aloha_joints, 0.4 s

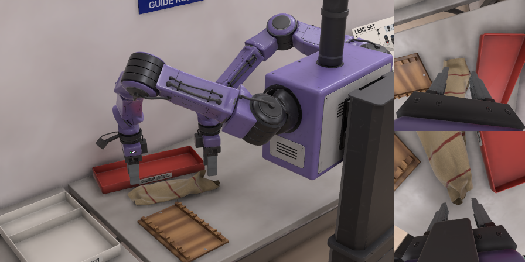R joints 103 -6 60 91 -56 -70 53, 383 101 873, 0 1 -100, 82 -57 -1, 58. L joints 125 40 23 99 -48 -55 -74, 504 308 882, 1 -1 -100, 85 -52 1, 50. Torso joints 781. Base. Camera -719 1210 1815, 64 -61 -46, -70 -71 -2
[2.185, 0.704, 0.398, 1.736, -0.846, -0.958, -1.300, 0.54, 1.791, -0.100, 1.052, 1.586, -0.985, -1.215, 0.928, 0.61, 0.781, 0.000, 0.000, 0.000]

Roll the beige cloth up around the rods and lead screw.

[2.185, 0.704, 0.398, 1.736, -0.846, -0.958, -1.300, 0.54, 1.735, -0.142, 1.011, 1.525, -1.021, -1.175, 0.909, 0.58, 0.781, 0.000, 0.000, 0.000]
